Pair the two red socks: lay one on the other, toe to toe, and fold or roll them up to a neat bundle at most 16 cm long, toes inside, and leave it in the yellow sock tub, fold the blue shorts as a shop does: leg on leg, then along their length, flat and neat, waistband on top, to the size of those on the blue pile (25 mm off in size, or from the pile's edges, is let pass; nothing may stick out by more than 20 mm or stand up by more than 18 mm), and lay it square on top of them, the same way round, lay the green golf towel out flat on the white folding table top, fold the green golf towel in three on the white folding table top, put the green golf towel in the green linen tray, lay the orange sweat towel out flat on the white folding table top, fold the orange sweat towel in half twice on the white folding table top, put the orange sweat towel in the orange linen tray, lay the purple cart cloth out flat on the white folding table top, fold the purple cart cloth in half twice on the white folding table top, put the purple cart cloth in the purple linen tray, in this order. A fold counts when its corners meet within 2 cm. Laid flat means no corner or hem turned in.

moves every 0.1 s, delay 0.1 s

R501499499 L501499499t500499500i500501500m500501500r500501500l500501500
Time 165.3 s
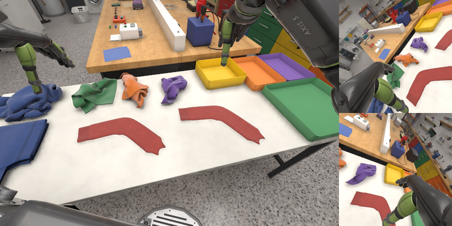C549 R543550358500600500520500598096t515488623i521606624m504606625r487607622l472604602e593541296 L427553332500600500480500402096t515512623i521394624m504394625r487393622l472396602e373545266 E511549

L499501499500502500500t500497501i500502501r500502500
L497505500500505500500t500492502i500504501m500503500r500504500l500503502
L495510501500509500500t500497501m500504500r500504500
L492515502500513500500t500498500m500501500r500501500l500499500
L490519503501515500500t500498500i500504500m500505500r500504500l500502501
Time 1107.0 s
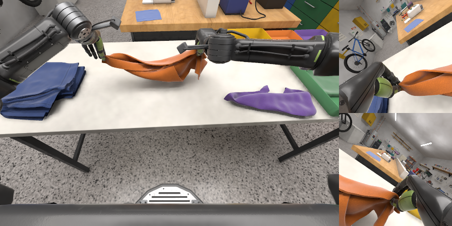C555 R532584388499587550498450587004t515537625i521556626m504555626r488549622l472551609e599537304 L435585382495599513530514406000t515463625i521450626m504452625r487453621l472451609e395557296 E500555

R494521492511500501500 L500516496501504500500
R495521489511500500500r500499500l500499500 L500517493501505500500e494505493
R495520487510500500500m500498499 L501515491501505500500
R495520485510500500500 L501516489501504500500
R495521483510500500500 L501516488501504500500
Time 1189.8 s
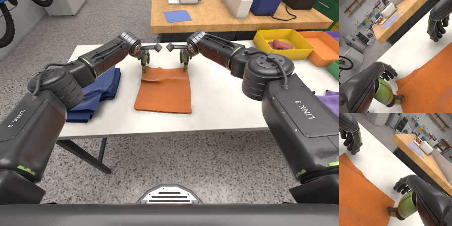C555 R521617411499600507487493599050t515515624i521579625m504579625r487579621l473582609e559555316 L472617409500600507492507401055t515488625i521418626m504418626r488418622l472415609e433563313 E500555

hold
R501495498 L500495499m500501500l500501500
R501490498 L500491499t500498500i500501500r500501500
R500485498 L500487499t501494500i500503500m500502500l500501500
R500483498501500501500 L500485499t500499500i500500499m500501500r500502500l500502500
R500483498 L500484500500500499500t500496500i500502500m500502500l500501500
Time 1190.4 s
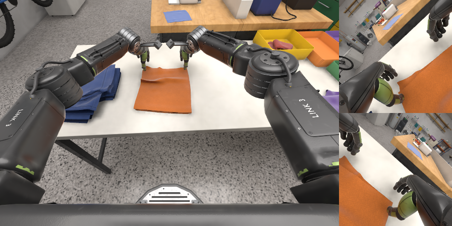C555 R521613411499600507487493599050t515515624i521579625m504579625r487579621l473582609e560554316 L472613409500600507492507401051t515485625i521420626m504419626r488419622l472417609e432562314 E500555

R501485498 L500486499t500501500l500501500
R500488499 L500489499
R500492499 L500492499
R500495498
hold
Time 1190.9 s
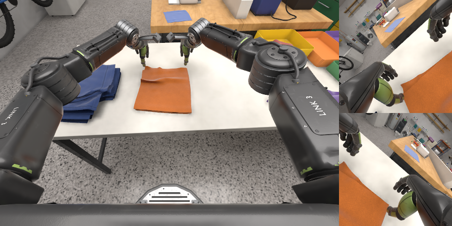C555 R521607411499600507487492599050t515515624i521579625m504579625r487579621l473582609e562550317 L471607409501600507492507401049t515485625i521421626m504421626r488420622l472418609e432559314 E500555

Li500499500
R500499498
Re496498500 Lt500501500m500499500
R501498495 L501498494499500500500
R502495492t500502500r500499500l500499500 L502498488t500502500i500499500m500498500r500499500l500499500
R504495488t500501500i500499500m500499500 L502498483499500501500t500501500
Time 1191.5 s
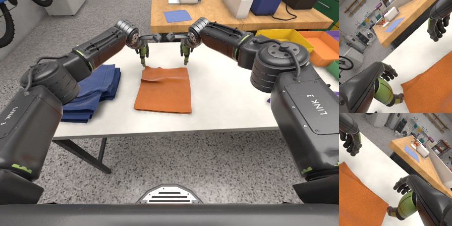C555 R521607411498600507487493599050t515515624i521579625m504579625r487579621l473582609e563548316 L472607408501600506492506400051t515486625i521420626m504420626r488420622l472418609e431559314 E500555

R505494486t500502500i500499500m501500500r500498500l500498500 L502500479498500501500t500502500i500498500r500498500l500498500e486499497
R504494484499500499500t500505500i500498500m500499500r500499500 L502500478m500499500e485498496
R504494482t500501500i500498500m500498500r500499500 L503499479498500500500t500502500i500498500m500499500r500498500
R503493482499500500500t500503500i500498500m500499500r500499500 L503499480l500499500
R504496482t500499500i500501500l500499500 L503501482498500500500
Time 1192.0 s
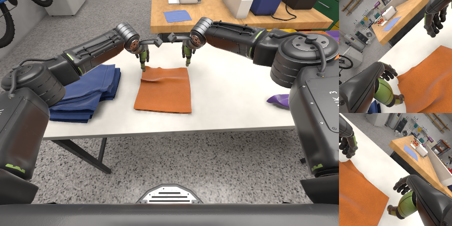C555 R523604404499600507487493599045t515518624i521578625m504578625r487578621l473580609e572543315 L473607398500600504492504400054t515488625i521418626m504419626r488418622l472416609e423559312 E500555

R503495482499500500500t500504500i500498500r500499500 L502500484498500500500
R503496481498500500500t500499500i500500501r500499500 L502501486
R503497480t500504500i500497500m500499500 L502504488499500500500
R503496480498500500500t500498500i500499500m500498500r500499500l500499500 L501508489
R502496480e510492496 L501511490499500500500
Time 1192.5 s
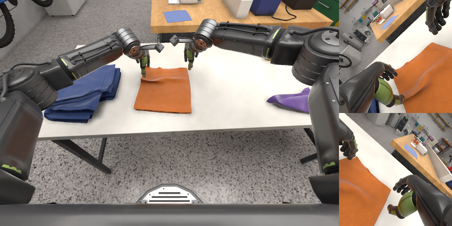C555 R525603394499600505487495599043t515519624i521576626m504578625r487577621l473579609e581540313 L474609391500600501493501400056t515489625i521418626m504418626r488417622l472415609e418560310 E500555

R502497480498500500500e509492496 L501513491499500500500
R502497482497500500500 L501513493
R501499484 L501513495
R501499488498500499500 L501509497
R501499492 L501505498
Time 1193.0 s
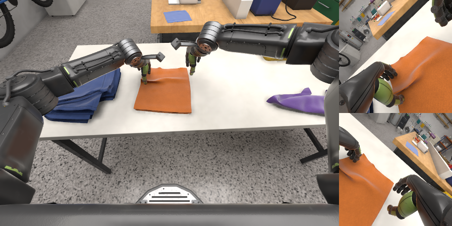C555 R526602384500600501487499599043t515518624i521575625m504576625r487576621l473578609e587536310 L475616387500600500493500400056t515489625i521418626m504418626r488417622l472415609e417564309 E500555

R500498495 L500502498
hold
R500499499
hold
hold
hold
